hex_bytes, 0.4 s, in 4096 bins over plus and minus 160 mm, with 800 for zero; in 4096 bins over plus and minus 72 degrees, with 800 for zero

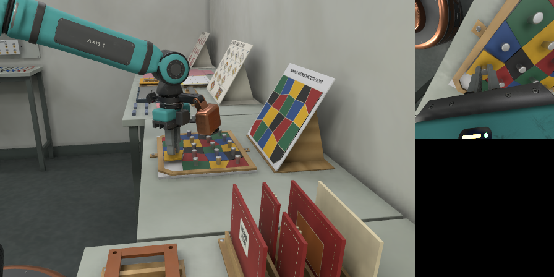R -99 346 957, 0 100 0, 51 0 86, 13. Camera 383, 0 31 95, 100 1 0

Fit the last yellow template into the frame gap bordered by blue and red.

80B7FB85A7F580080FFF3
